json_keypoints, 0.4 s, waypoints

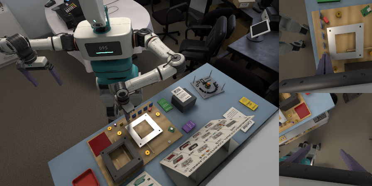R 330 -305 306, 0 0 -100, -1 -100 0, 128. L 417 111 68, 0 -1 -100, 80 60 0, 2. Base. Camera 929 248 930, -62 -6 -78, 0 100 -7
{"right": {"points": [329.5, -304.0, 426.1, 330.4, -230.5, 305.8, 329.1, -378.5, 306.4]}, "left": {"points": [416.7, 111.5, 188.0, 426.1, 117.4, 68.0, 408.5, 104.3, 68.0]}, "base": [0.0, 0.0, 0.000]}

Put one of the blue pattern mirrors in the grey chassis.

{"right": {"points": [329.7, -304.0, 426.6, 329.7, -229.9, 306.6, 329.6, -377.9, 306.5]}, "left": {"points": [393.7, 175.5, 243.8, 397.6, 178.8, 123.4, 383.9, 164.2, 124.3]}, "base": [-0.2, 0.0, 0.000]}
